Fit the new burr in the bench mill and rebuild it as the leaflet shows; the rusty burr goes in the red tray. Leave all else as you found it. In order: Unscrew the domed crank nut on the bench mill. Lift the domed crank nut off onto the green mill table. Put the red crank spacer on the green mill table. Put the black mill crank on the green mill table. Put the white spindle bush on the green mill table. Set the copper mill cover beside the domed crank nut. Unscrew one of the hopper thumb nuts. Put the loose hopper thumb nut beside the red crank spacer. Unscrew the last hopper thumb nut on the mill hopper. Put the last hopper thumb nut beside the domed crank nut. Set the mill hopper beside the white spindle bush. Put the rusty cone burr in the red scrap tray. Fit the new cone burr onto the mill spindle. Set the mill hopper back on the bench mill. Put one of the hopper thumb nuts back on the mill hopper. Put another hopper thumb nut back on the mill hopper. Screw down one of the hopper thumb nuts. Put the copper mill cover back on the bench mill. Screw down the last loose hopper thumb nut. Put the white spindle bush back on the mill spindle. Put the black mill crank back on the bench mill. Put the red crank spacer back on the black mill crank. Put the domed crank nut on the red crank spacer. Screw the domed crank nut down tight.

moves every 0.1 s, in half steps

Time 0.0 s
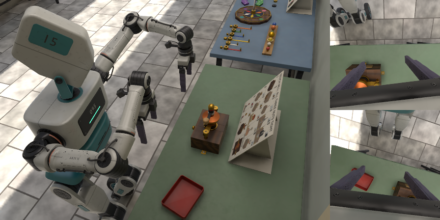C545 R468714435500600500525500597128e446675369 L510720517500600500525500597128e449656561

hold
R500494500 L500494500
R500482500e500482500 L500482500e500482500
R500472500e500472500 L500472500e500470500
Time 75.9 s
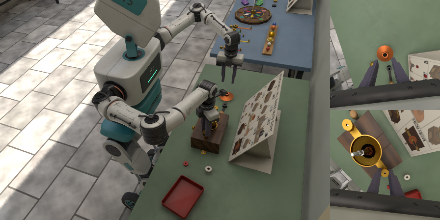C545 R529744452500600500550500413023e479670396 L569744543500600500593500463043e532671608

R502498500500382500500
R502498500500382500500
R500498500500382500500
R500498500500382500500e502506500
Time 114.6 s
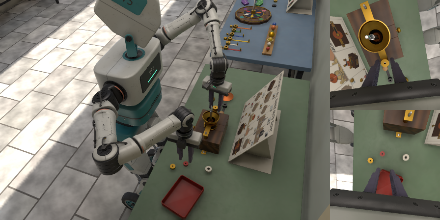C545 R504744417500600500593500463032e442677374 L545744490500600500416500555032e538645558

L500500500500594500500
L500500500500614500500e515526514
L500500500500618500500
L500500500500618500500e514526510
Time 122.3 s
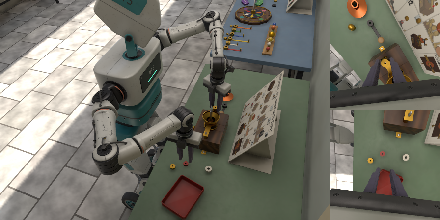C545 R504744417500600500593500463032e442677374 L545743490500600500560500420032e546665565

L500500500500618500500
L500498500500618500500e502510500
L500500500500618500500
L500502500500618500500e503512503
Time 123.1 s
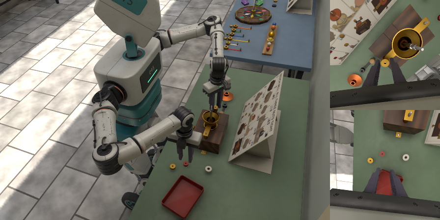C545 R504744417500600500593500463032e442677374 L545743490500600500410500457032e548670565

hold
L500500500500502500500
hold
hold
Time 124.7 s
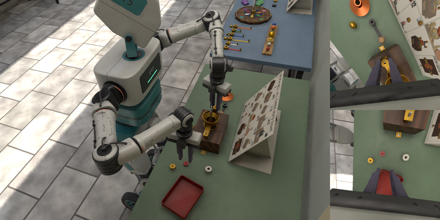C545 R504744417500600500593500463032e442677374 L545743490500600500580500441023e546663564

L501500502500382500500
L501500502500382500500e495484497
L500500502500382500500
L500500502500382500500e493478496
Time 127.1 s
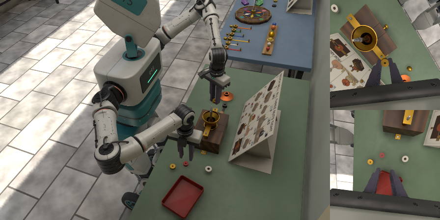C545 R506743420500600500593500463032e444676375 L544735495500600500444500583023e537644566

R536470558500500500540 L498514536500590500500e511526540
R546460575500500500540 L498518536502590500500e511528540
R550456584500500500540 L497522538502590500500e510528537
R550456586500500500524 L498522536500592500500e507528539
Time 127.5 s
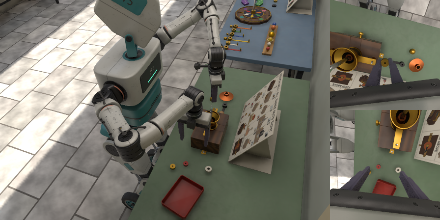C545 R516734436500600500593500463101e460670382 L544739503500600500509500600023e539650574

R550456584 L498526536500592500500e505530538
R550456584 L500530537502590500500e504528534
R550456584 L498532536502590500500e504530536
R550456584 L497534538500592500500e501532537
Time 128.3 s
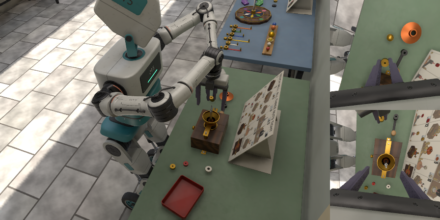C545 R536716470499600500593501463101e487659412 L543754520500600500600500508023e540663591

R511490521 L497538530500588500500e495528530
L498542526500578500500e497526522
L500546518500548500500e500518508
L500542510e503518503
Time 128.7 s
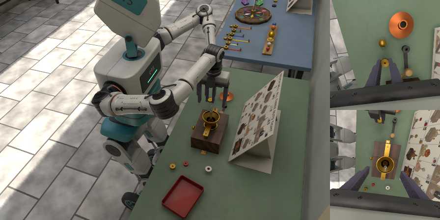C545 R537716471500600500593500463101e489658414 L542764525500600500593500463023e539669595

L499524504e503510497
L500506500e500502498
hold
hold
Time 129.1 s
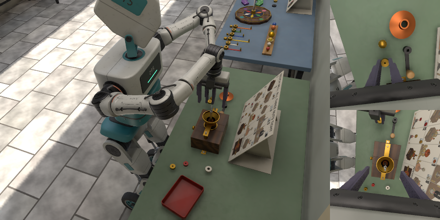C545 R537715471500600500593500463101e488658414 L542765525500600500593500463023e540670595

R500518500 L500516500
R500538500 L500532500
R500552500 L500532500500502500500
R500558500 L500522500
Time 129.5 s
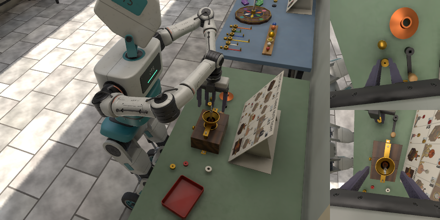C545 R537724471500600500593500463101e489661413 L542771525500600500593500462023e541673594

R500562500 L500510500
R500560500
R500552500
R500540500
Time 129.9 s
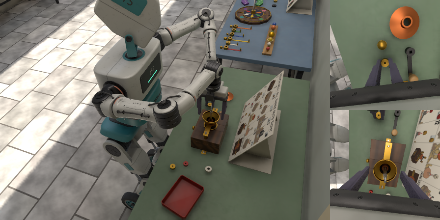C545 R537736471500600500593500463101e491668412 L542772525500600500593500462023e541673594

R500530500
R500522500
hold
hold
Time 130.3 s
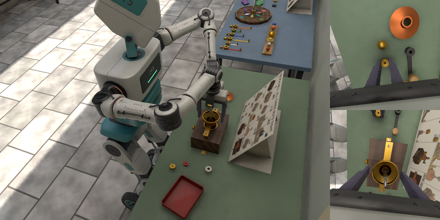C545 R537740471500600500593500463101e491670412 L542772525500600500593500462023e541673594

R500500500
R500500500500500500466 L500500500500500500514
L500500500500500500509
hold
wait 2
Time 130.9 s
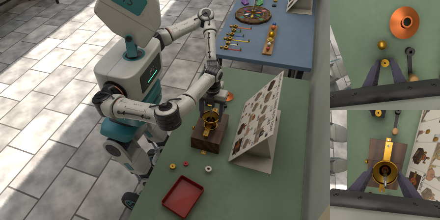C545 R537740471500600500593500463077e491670412 L542772525500600500593500462032e541673594

hold
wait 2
R500486502
R500466502
R500444500
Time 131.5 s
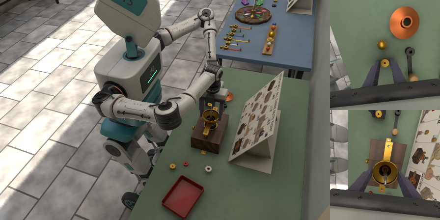C545 R537737471500600500593500463077e491669412 L543772525500600500593500462032e541673594

R500430500
R500418500
R500414500 L500498500
R500412498 L500478500
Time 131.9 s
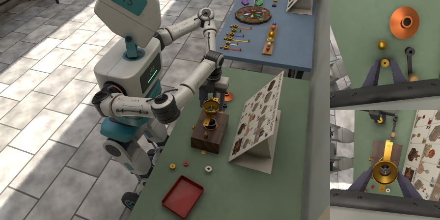C545 R537720471500600500593500463077e489661414 L542772525500600500593500462032e541673594

R501418494 L499454498
R502440474 L496434481
R502466449 L497422462500500500540e502458474
R504494421 L495420441502500500540
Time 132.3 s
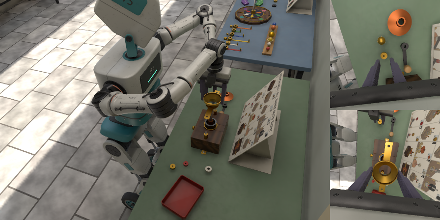C545 R537707466500600500593500463077e486656412 L542758521500600499592500462032e540667593

R504514402 L492424428502500500540
R505534399e466522443 L491426424500500500529
R506546405e467526447 L492426422
R504558413e470532452 L490428420
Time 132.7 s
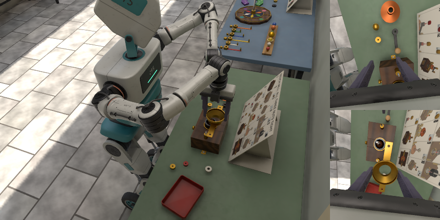C545 R538714444500600501593500463077e479660400 L540741505500600500593500462076e542658578

R503566417 L491430418
R505572419 L491434416e494466422
R504572423 L492434414e488466419
R504572423 L491436416e486472421
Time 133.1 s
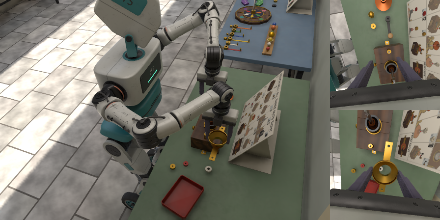C545 R539729426500600500593500463077e473669391 L538726486500600500593500462076e541650561

R504572423 L492440420e482478426
R504574423 L494454437e485486441
R504572423 L496470458e489492460
R504574429 L498486481e494496482
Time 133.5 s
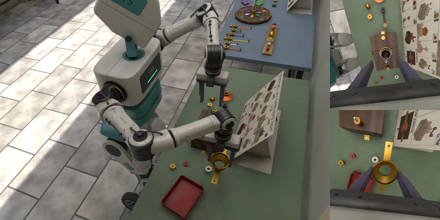C545 R540746409500600501593501463077e469677386 L537716472500600500593500462076e537647547

R504572439 L499496494e497498495
R501562461498502500500
R500546484
R501524496
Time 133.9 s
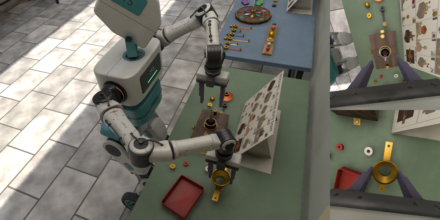C545 R540760400500600500593500462077e467684385 L537715471500600500593500462076e537646546

hold
hold
hold
hold
R500514500 L500520502
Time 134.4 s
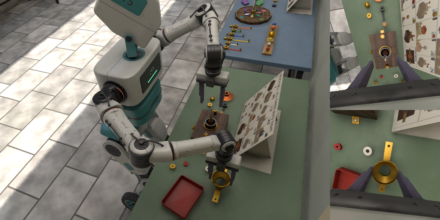C545 R541761400500600500593500462077e468684385 L537716471500600500593499462076e537646547

R500528500 L500540502
R500530500 L502556500
R500520500 L502562500
R500510500 L500564500e510520494
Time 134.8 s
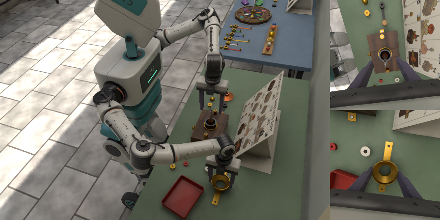C545 R541767400500600500593500462077e468687385 L537728471500600500593500462076e540651546

R500502500 L498564500
L498564500500500500500
L500564500
L500556500
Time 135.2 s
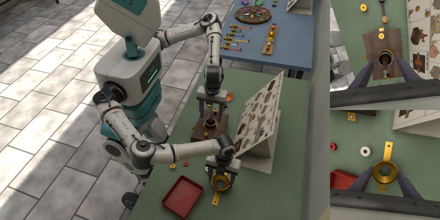C545 R541767400500600500593500462077e468687385 L537743471500600500593500462076e542657544

L500546502
L500534500e503510497
L500524500
L500510500
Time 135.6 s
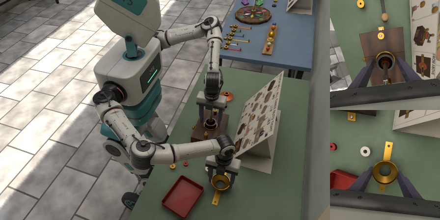C545 R541767400500600500593500462077e468687385 L537749471500600500593500462076e543660543

hold
L500500500
R500500500500500500519 L500500500500500500467
hold
hold
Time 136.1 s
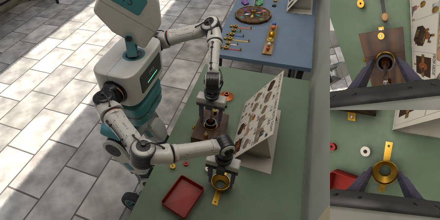C545 R541767400500600500593500462090e468687385 L537749471500600500593500462076e543661543

hold
hold
hold
hold
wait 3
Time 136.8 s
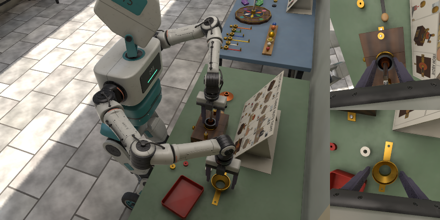C545 R541767400500600500593500462096e468687385 L537749471500600500593500462054e543661543

L500478500
L500452500
L500428500
R498496501 L500414500e486460509
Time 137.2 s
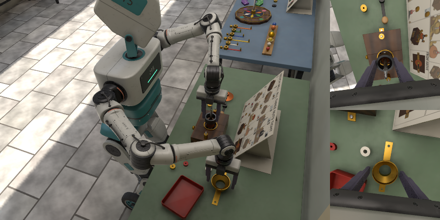C545 R541767400500600500593500462096e468687385 L537738471500600500593500462054e542657545

R500478500 L500410500e484458508
R499454504 L500412500e484464507
R499438522 L500414500e483466504
R498430543500500500460 L500414500e483468504
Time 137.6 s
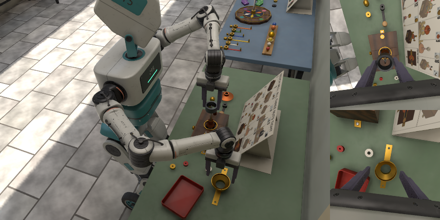C545 R540757403500600500593500462096e468683385 L537719471500600500593500462054e539649547

R497434567500500500460 L503424507e486472507
R496442585500500500460 L506442518e490478516
R494448593 L515478541e501494539
R494448595501498502465 L526514564e512508562
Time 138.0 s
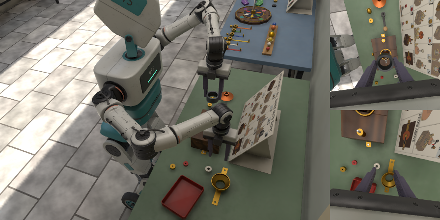C545 R539744422500600500593500462056e471677388 L539710478500600500593500462054e537645551

R496446596 L533538578e517520576
R496446596500500500500 L534552582e518528580
R494448593 L532560583e514532579
R493448593 L530562581e509534576
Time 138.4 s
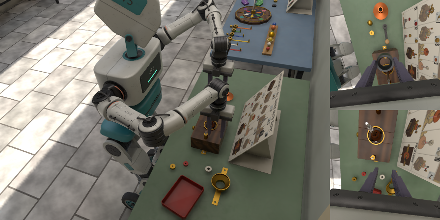C545 R538732442500600499593499463044e478670395 L547722496500600499593500462054e540650569

R494446593 L533562580e503536573
R494446593 L532562582e500538572
R495448591 L530562581e494538570
R496452587 L531562579e490538568
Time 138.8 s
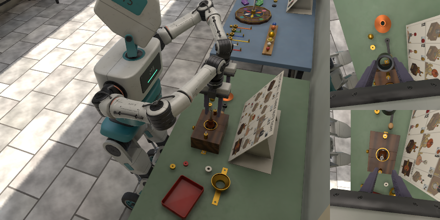C545 R537720463500600499593500463044e486663407 L554737513500600500593500462054e540659585

R496462569 L531560577e487538563
R498474545 L530558575e484536558
R499488520 L523546559
R501496506 L516530539
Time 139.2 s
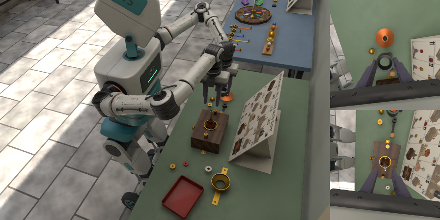C545 R537716471500600499593500463044e489659414 L560748528500600500593500462054e537667598

L508512518
L503502507
hold
hold
R498524500
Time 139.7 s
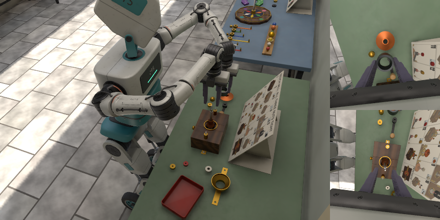C545 R537715471500600500593500463044e489659414 L560749529500600500593500462054e537668600

R498548500
R500564500
R502570500
R500574500
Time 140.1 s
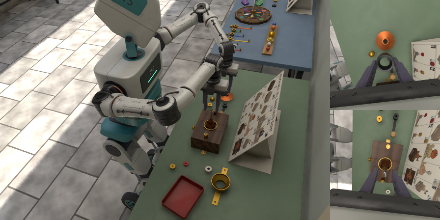C545 R537728471500600500593500463044e490665413 L560749529500600500593500462054e537668600

R500572500
R500566500
R498558500
R498544500
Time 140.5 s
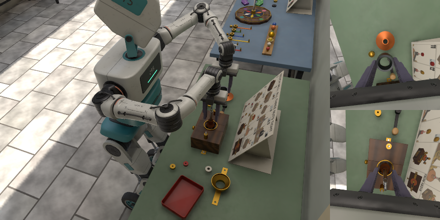C545 R537743471500600500593500463044e492673412 L560749529500600500593500462054e537668600

R500530500
R500514502
hold
hold
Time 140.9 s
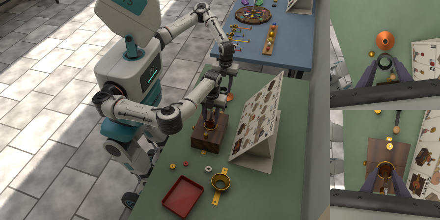C545 R537747472500600500593500463044e492675411 L560749529500600500593500462054e537668600

R500500500500500500468
hold
hold
hold
R500500500
